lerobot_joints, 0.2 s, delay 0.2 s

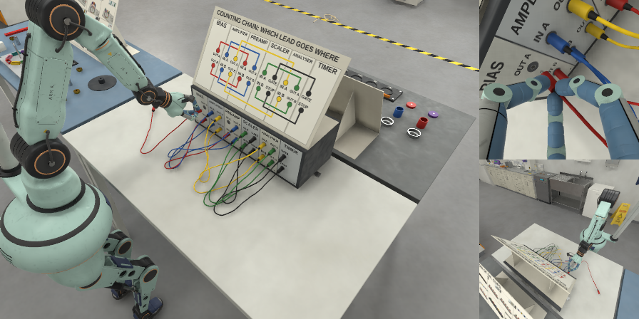R joints 2 15 133 17 -21 159, 506 -42 127, 69 -13 -71, -72 -7 -69, 9, tips 0 -20 147, 9 -1 142, -9 0 142. Torso joints 280. Base. Camera -142 -852 925, 52 46 -72, 66 -75 0
{"j1.pos": 1.7, "j2.pos": 15.4, "j3.pos": 133.0, "j4.pos": 16.9, "j5.pos": -21.1, "j6.pos": 159.1, "grip.pos": 6, "thumb_x.pos": 0.0, "thumb_y.pos": -20.2, "thumb_z.pos": 147.2, "index_x.pos": 8.6, "index_y.pos": -1.0, "index_z.pos": 141.5, "middle_x.pos": -8.9, "middle_y.pos": -0.5, "middle_z.pos": 142.1, "t1.pos": 280.0, "forward.pos": 0.0, "left.pos": 0.0, "turn_left.pos": 0.0}

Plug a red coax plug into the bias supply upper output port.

{"j1.pos": 1.2, "j2.pos": 17.3, "j3.pos": 134.1, "j4.pos": 13.1, "j5.pos": -28.7, "j6.pos": 163.3, "grip.pos": 7, "thumb_x.pos": 0.0, "thumb_y.pos": -19.1, "thumb_z.pos": 146.7, "index_x.pos": -9.1, "index_y.pos": -4.0, "index_z.pos": 130.6, "middle_x.pos": 9.1, "middle_y.pos": -4.5, "middle_z.pos": 131.1, "t1.pos": 280.0, "forward.pos": 0.1, "left.pos": 0.0, "turn_left.pos": 0.0}
